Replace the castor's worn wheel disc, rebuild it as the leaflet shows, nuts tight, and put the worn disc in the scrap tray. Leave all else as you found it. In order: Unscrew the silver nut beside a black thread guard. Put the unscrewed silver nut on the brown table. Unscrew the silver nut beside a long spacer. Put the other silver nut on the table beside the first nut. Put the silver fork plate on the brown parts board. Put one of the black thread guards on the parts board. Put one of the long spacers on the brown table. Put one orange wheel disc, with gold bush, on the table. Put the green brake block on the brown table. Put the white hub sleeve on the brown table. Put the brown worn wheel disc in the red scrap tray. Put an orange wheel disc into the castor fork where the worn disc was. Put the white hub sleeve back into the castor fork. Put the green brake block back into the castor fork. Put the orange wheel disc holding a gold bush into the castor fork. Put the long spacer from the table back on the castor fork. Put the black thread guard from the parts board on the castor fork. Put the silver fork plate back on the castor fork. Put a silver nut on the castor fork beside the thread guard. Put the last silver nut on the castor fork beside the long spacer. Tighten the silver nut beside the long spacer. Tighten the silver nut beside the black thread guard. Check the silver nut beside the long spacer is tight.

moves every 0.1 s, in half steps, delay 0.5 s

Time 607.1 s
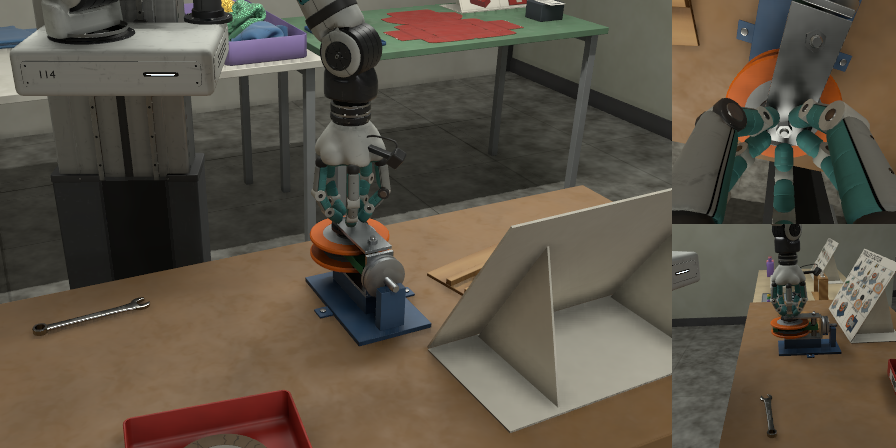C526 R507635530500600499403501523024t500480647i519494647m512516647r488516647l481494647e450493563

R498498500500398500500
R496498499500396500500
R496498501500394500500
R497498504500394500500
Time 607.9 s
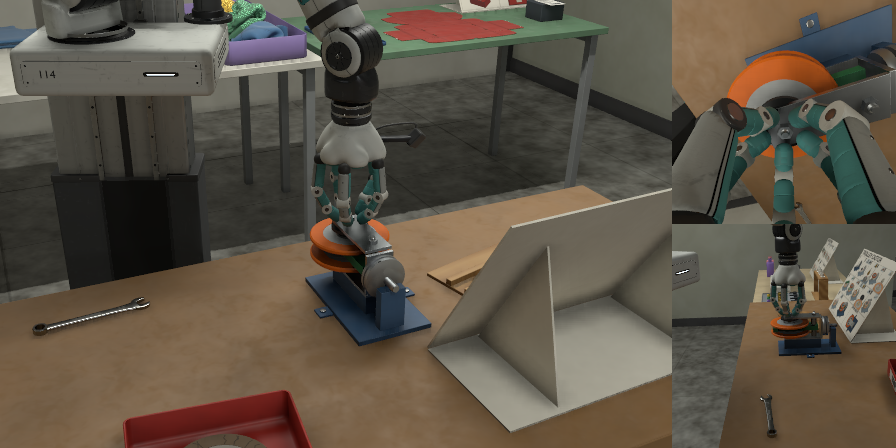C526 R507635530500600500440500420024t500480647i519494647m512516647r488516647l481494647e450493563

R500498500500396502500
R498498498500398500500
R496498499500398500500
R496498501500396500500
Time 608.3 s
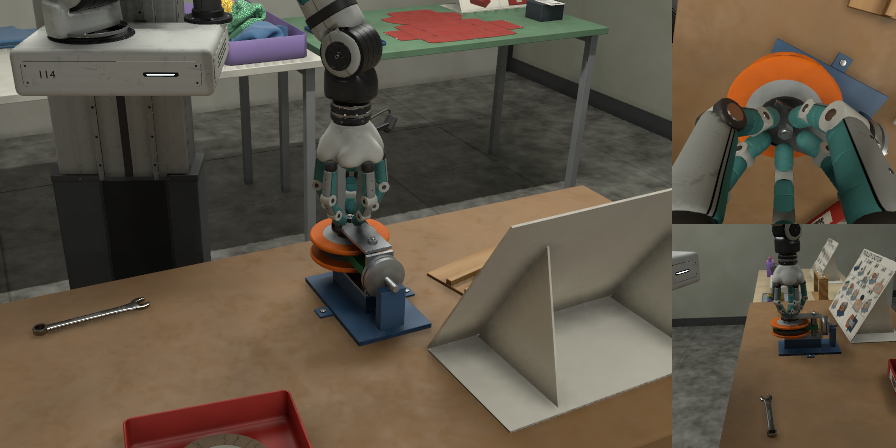C526 R507635530501600499513499401024t500480647i519494647m512516647r488516647l481494647e450493563

R498498502500396500500
R498498502500396500500
R498498502500396500500
R500496502500398500500
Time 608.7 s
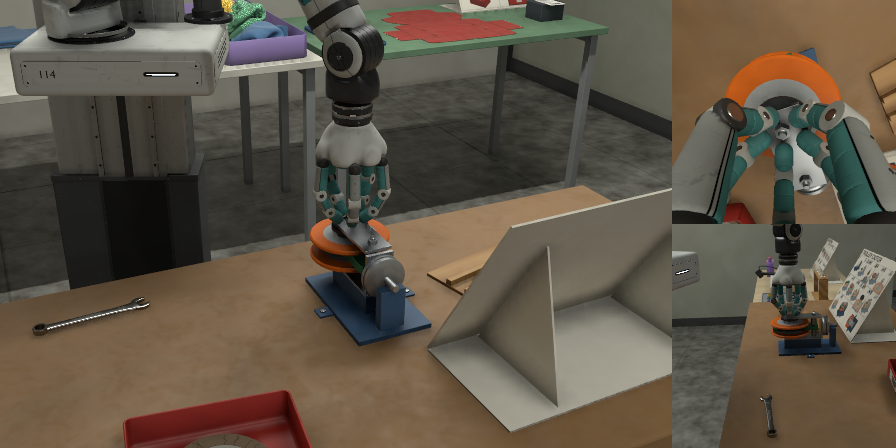C526 R507635530500600500578500438024t500480647i519494647m512516647r488516647l481494647e451493563

R500496502498398500500
R498498502498396500500
R498498502500396500500
R498498502500394500500
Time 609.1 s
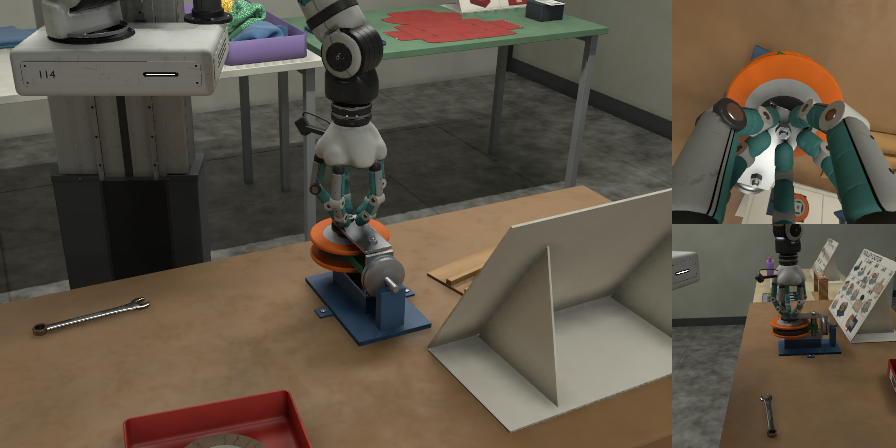C526 R507635530500600500599500510024t500480647i519494647m512516647r488516647l481494647e451493563

R498500502500394500500
R497500504500394500500
R498498502498394500500
R498498502498394500500
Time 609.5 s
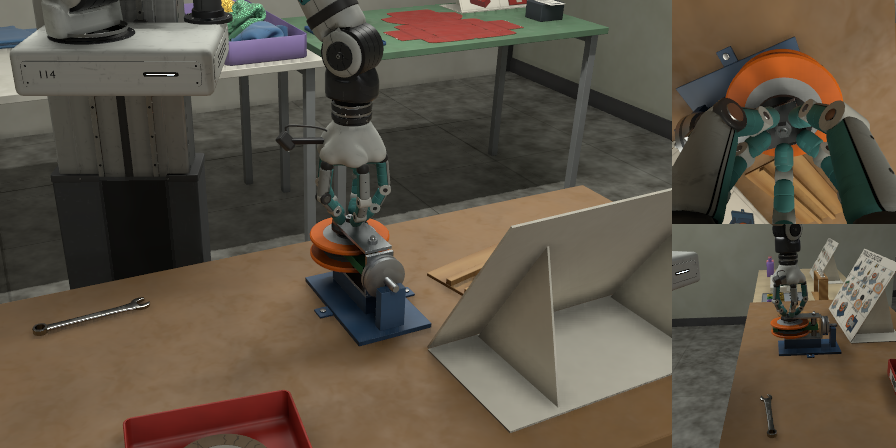C526 R507635530500600500565500576024t500480647i519494647m512516647r488516647l481494647e451493563

R498498502500402500500
R498500502500420500500
R496500501500446500500
R495498503500474500500
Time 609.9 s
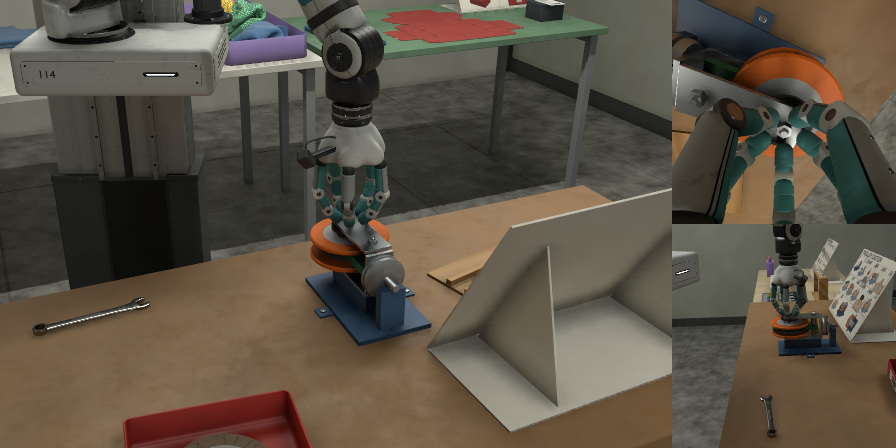C526 R508635530500600500491500600024t500480647i519494647m512516647r488516647l481494647e451493563

hold
hold
Rt500501500i498500500m499499500r501499500l501501500
Rt500505500i495501500m497496500r503496500l505502500
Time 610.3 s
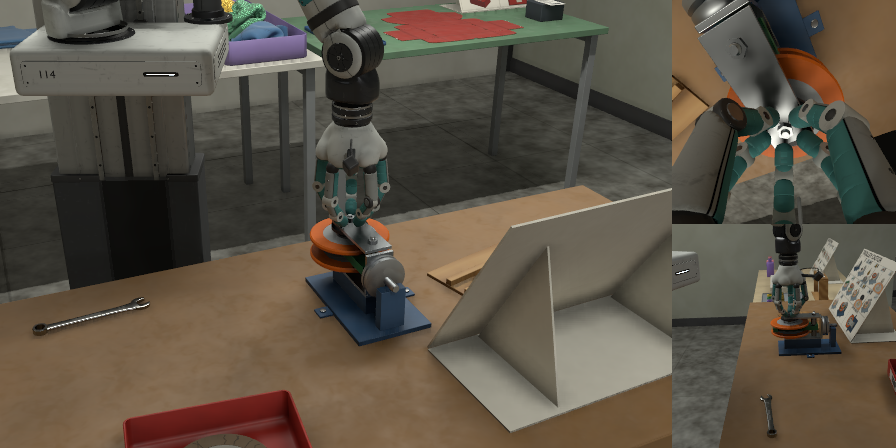C526 R507635530500600500437500578024t500480647i519494647m512516647r488516647l481494647e451493563

Ri495502500
Rt500505500i494502500m497496500r503495500l506502500
Rt500505500i494502500m497496500r503495500l506502500
Rt500505500i499500500m497496500r504495500l506502500
R498502502t500500499i500500499m496495500r504495500l506502500
R498504502t500501499i496501498m498498498r502498498l503501498
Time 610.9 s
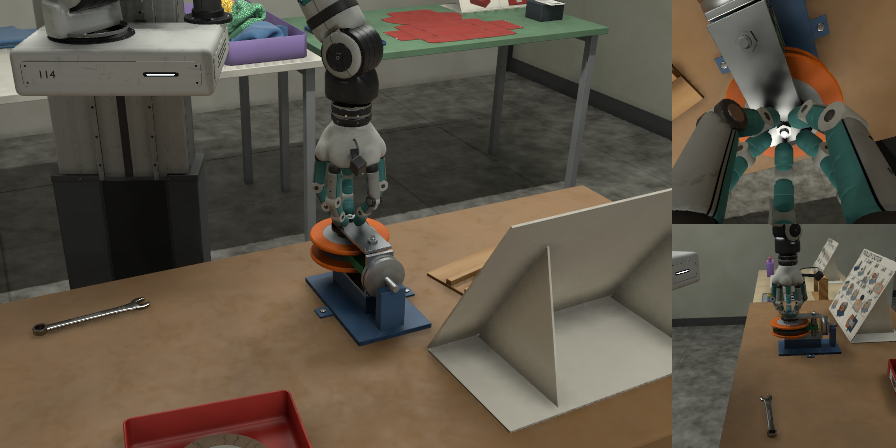C526 R507635530500600500435500576019t500483647i517494647m510514647r489514647l483495647e451493563

Rt500505497i491503496m496494495r504494495l507502495
Rt500505498m497495496
Rt500504499m498496498r503497498l504501498
R498504502m498497499r502498499l503502499
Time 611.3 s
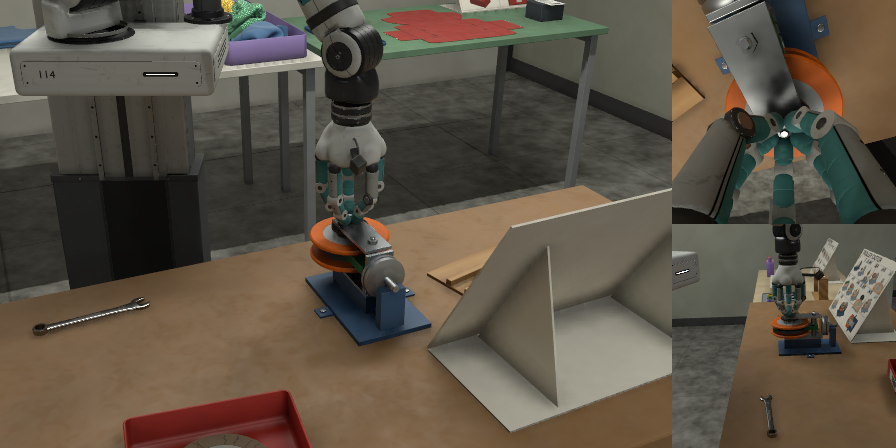C526 R507635530500600500435500576009t500488647i514496648m508511648r493510648l488496648e451493563

R498502502500502500500t500502499i493503496m498496498r503496498l504502498
R498504502500516500500t500503498i492503496m497495497r503495497l505502497
R498504502500536500500
R497504504500556500500i492504496
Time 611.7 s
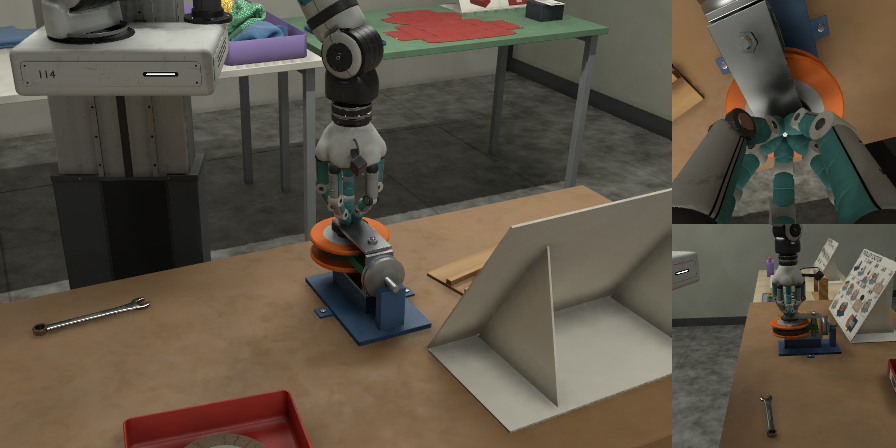C526 R507635530500600500435500576002t500491645i510496646m505508645r495506645l493497645e451493563

R497504504500568500500i493504496l505502497
R497504504500572500500
R495504503500572500500
R495504503500574500500
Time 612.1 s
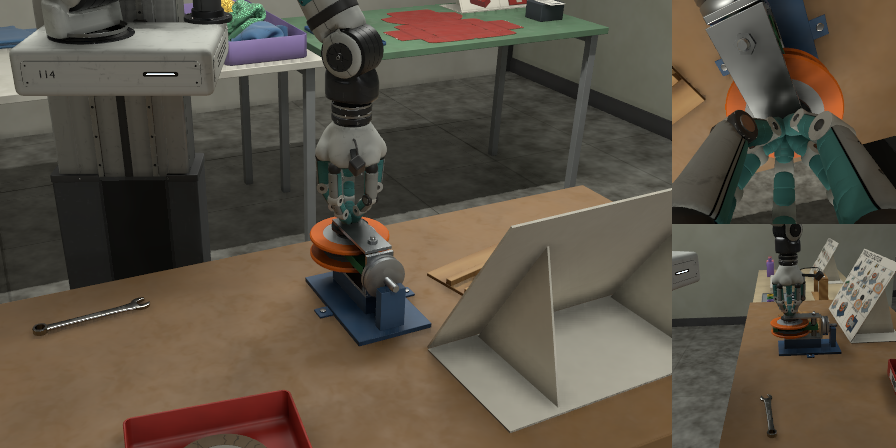C526 R507635530500600500441500581001t500492645i510496646m505507645r496506645l493497645e451493563

R495504503500574500500
R497504504502572500500
R497504504502572500500
R495504503500574500500
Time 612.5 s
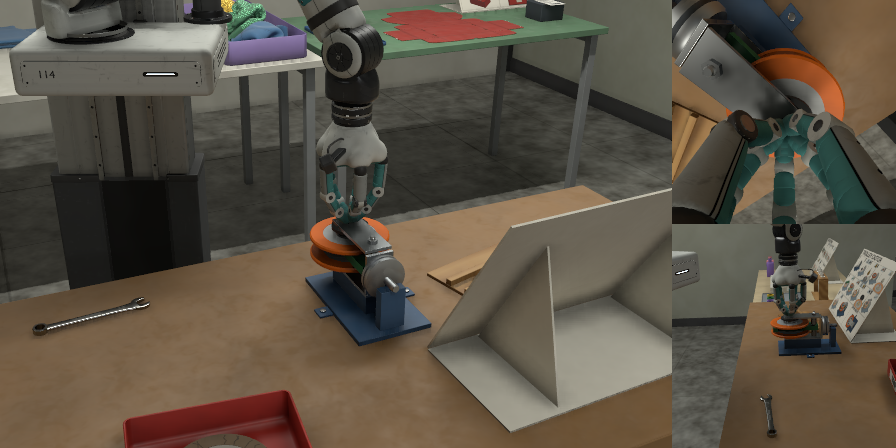C526 R508635530500600500486501599000t500492644i509496646m505508646r496506645l493497645e451493563

R495504503500574500500
R497504504502574500500
R497504506502574500500
R497504506500574500500t500503499i492504495m496494496r504495496l507503496
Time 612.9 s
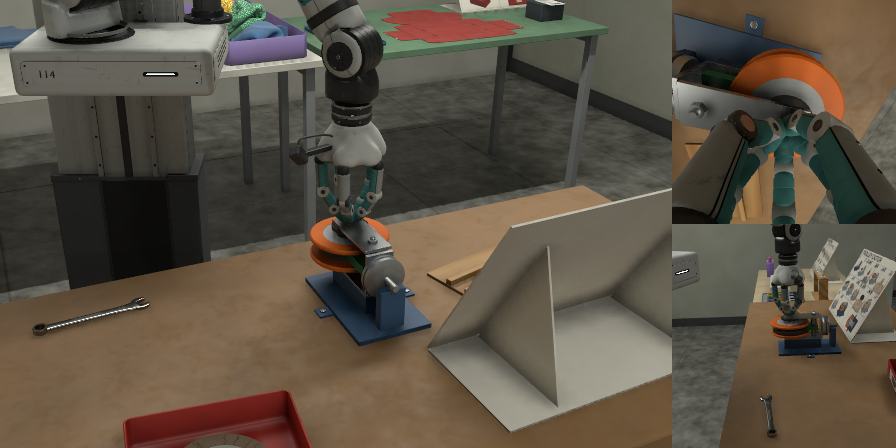C526 R508635530500600500539500592000t500492644i509496646m505508645r495506645l493497645e451493563

R497504506500572500500
R497504506500572500500
R497504506502574500500
R497504506502574498500
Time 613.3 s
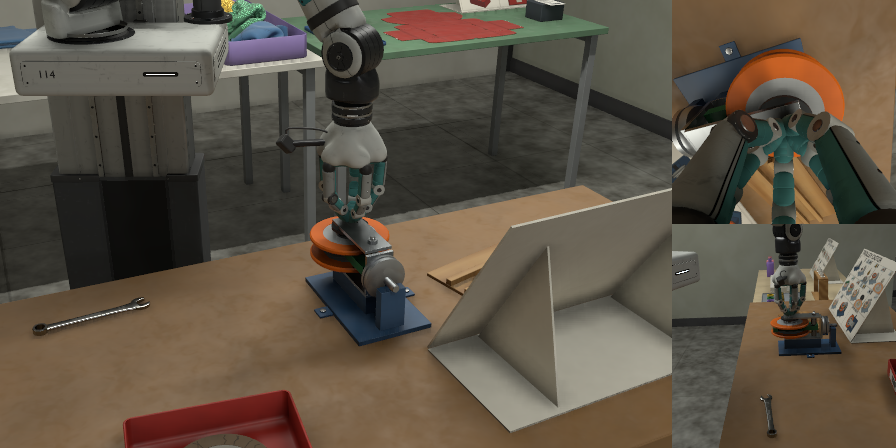C526 R507635530500600500581500559000t500492644i509496646m505508645r495506645l493497645e451493563

R497504506500572498500
R497504506500572500500
R499504506500574500500
R499504506502574500500
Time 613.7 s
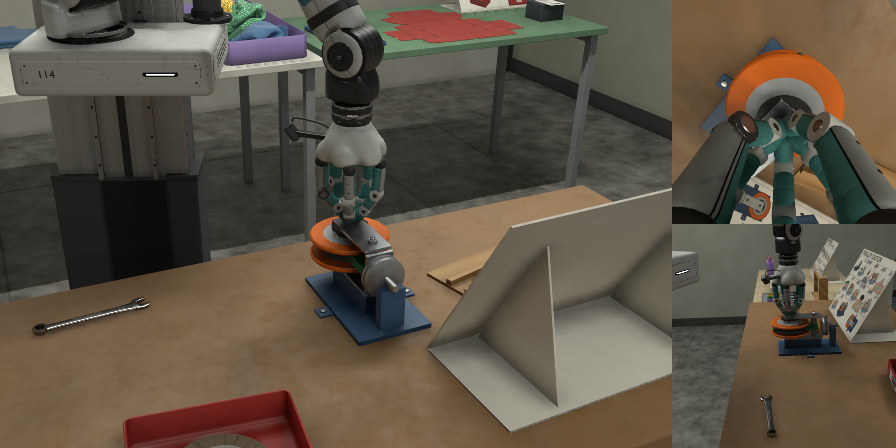C526 R507635530500600499600500509000t500493644i509496646m505508646r495506645l493497645e451494563

R499504506502574498500
R499504506500574498500
R499504506500572500500
R499502506500572500500
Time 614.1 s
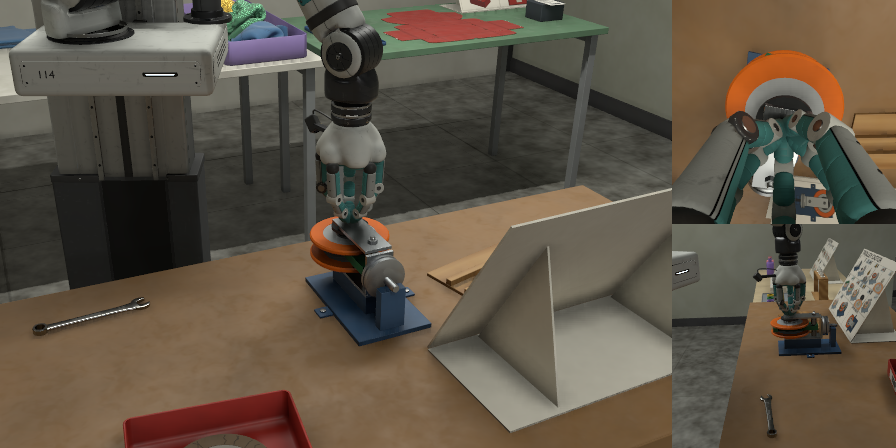C526 R507635530500600499590500457000t500493644i509496646m505508646r495507645l493498645e451493563

R499504504500574498500
R499504504500574498500
R499502504500572498500
R499502504500572500500
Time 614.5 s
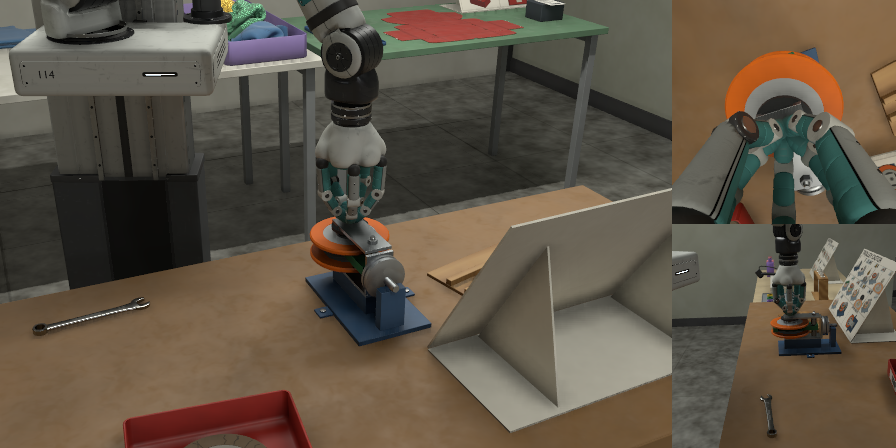C526 R507635530500600499555499417001t500493644i508496646m504508646r495507645l492498646e451494563

R499504504500574500500
R499504504500574498500
R499504504500574498500
R499502504500572498500
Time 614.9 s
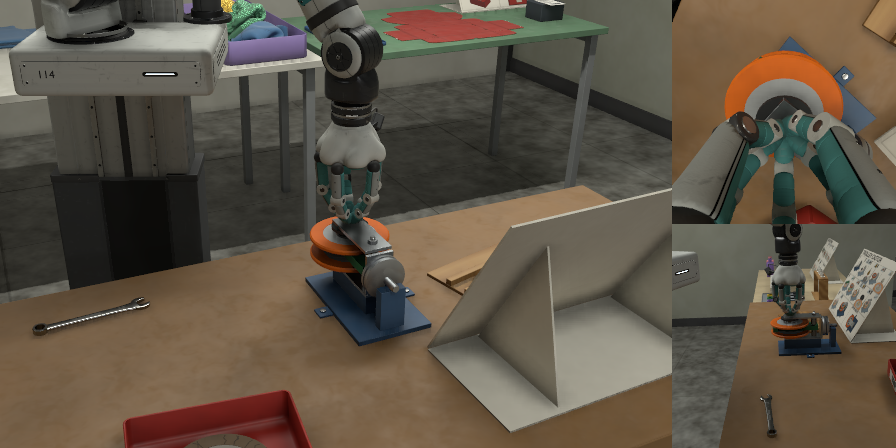C526 R507635530500600499505499400001t500493644i508496646m504508646r495507646l492498645e451493563

R499502504500572498500
R499504504500574500500
R499504504500574500500
R497504504500574498500
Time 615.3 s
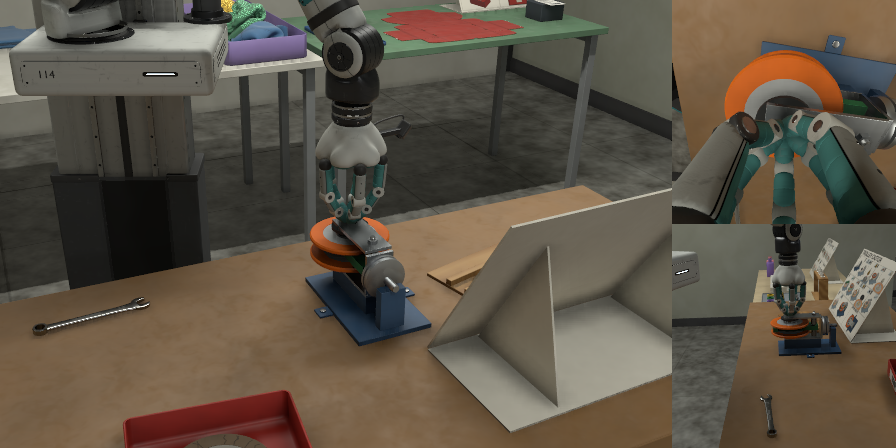C526 R507635530500600499453499412001t500493644i508496646m505508646r495507646l493498645e451493563

R497502504500572498500
R497504504500572500500
R497504504500568500500
R497504504500560500500
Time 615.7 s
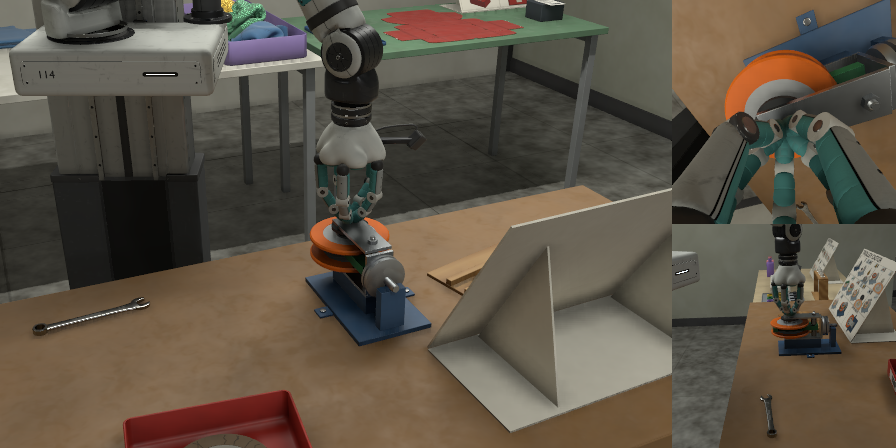C526 R507635530500600499414499448001t500493644i509496646m505508646r495507646l493498645e451494563

R497504504500540500500
R497504504500518500500
hold
hold
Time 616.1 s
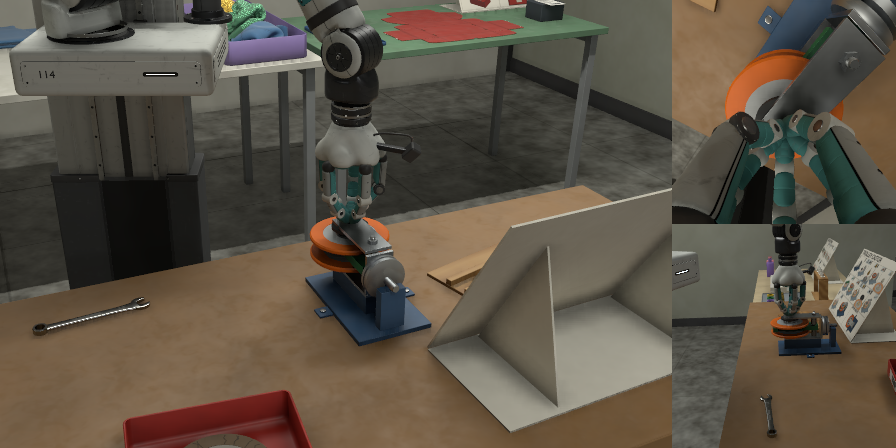C526 R507635530500600499400500499001t500493644i509496646m505508646r496507645l493498645e451493563

R498498502
hold
hold
hold
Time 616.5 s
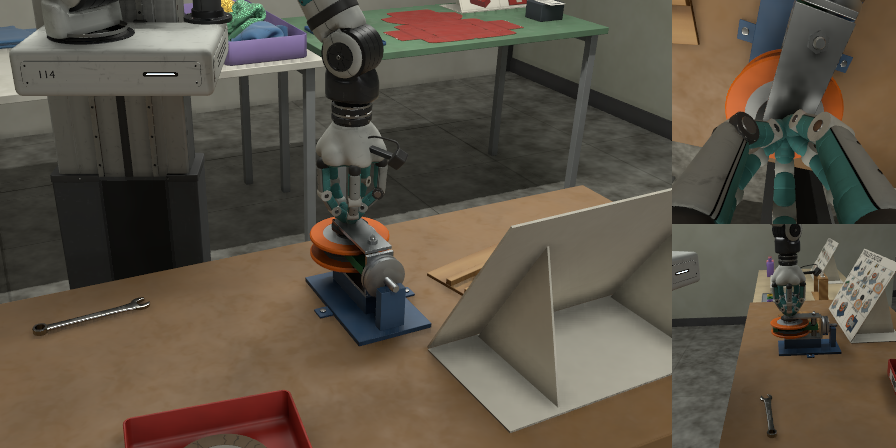C526 R507635530500600499403500522001t500493644i509496646m505508646r496507645l493498645e451493563

hold
Rt500499500i496503497m498496497r502497498l503501498
Rt500492501i503500499m503503499r497504500l495498500
Rt500487502i509498500m506508500r493509501l489496501
Ri511498501m507509502l488496502
Rm505506502
Ri504499501
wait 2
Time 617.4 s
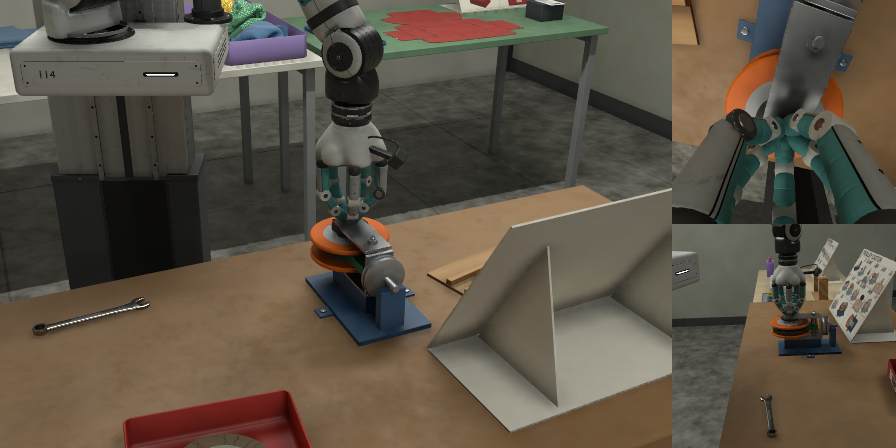C526 R507635530500600499403500522010t500486645i511496645m507510645r493510645l489497645e451493563

R498496502
R498494502500498500500
R498494502500480500500
R498494502500456500500
R498496502500430500500
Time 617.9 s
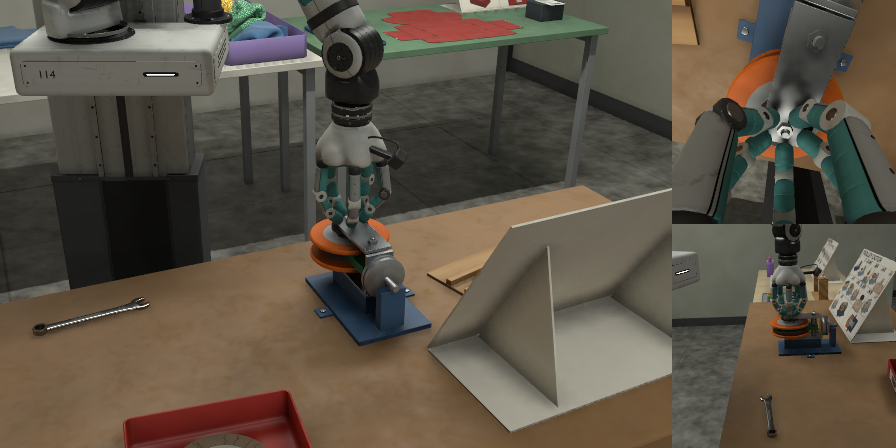C526 R507635530500600499403500522024t500480646i519494647m512516647r489516646l481494647e451493563

R498498502500410500500
R498498502500400500500
R498496502500396500500
R498496502500396500500
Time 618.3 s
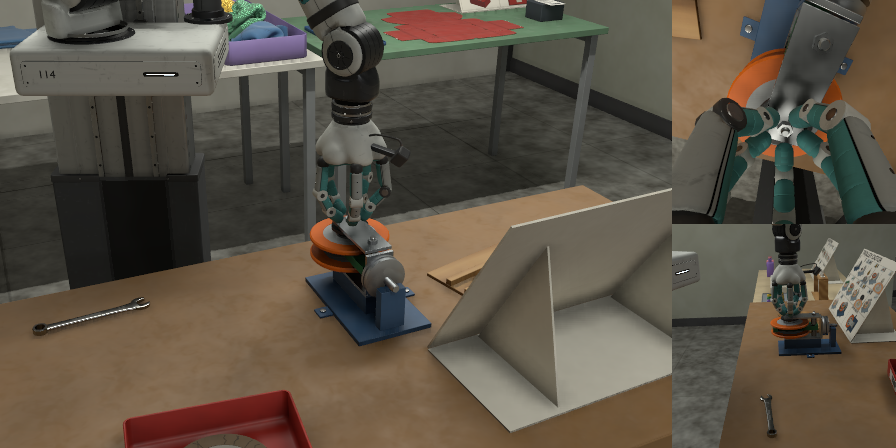C526 R507634530500600499400500507024t500480646i519494647m512516647r489516646l481494647e450493563

R498498502500396500500
R498500502500396500500
R498500502500394500500
R498498502500394500500
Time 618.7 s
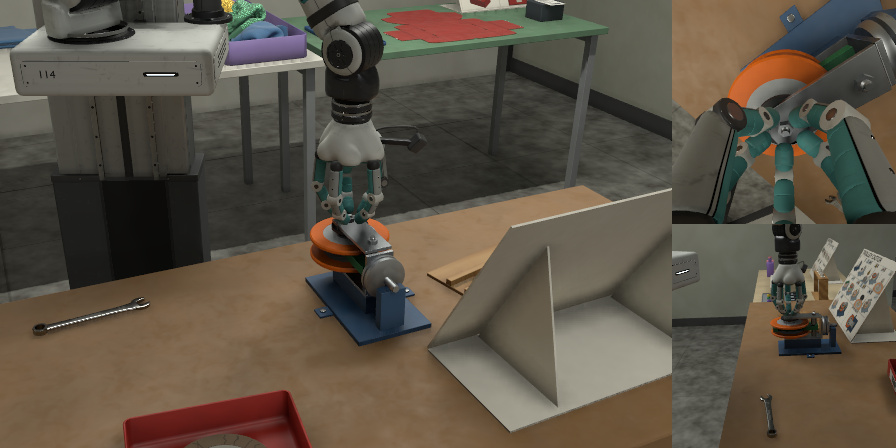C526 R507634530500600499420500440024t500480646i519494647m512516647r489516646l481494647e450493563

R498496502500394500500
R498496502500396500500
R498498502500398500500
R498498500500398500500
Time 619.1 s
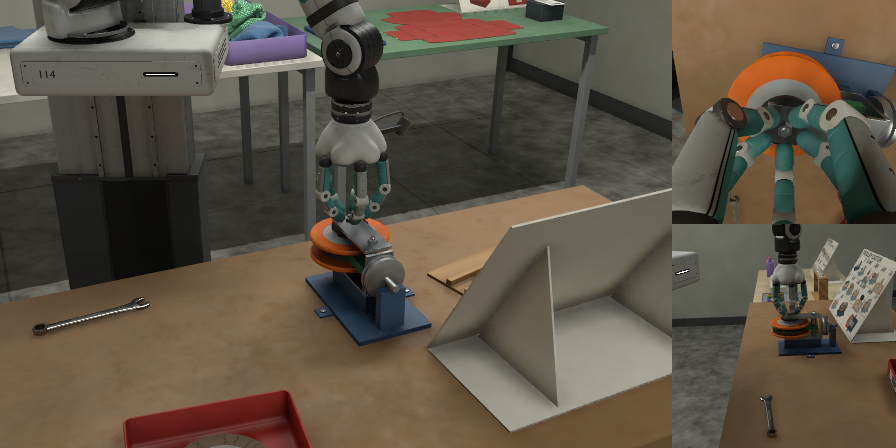C526 R507634530500600500485500401024t500480646i519494647m512516647r489516646l481494647e450493563

R498498500498396500500
R498498502498396500500
R497498504500396502500
R498498502500396502500
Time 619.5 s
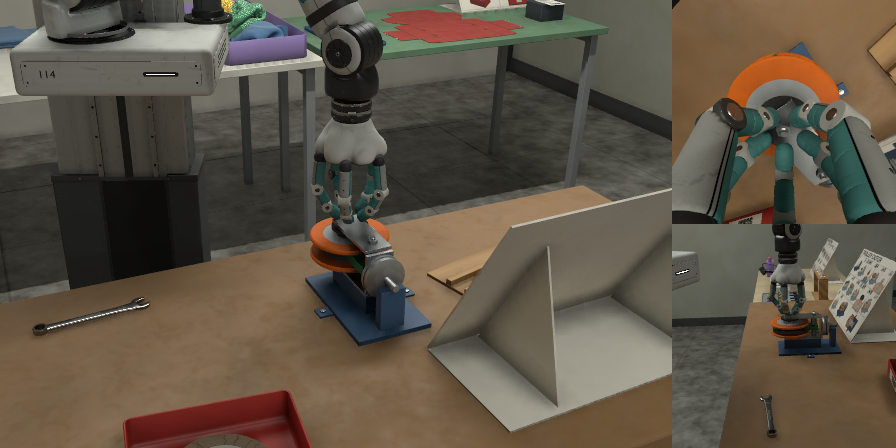C526 R507634530500600500559500419024t500480646i519494647m512516647r489516646l481494647e450493563

R498498502500394500500
R498498502500394500500
R498498502500394500500
R498500502500396500500
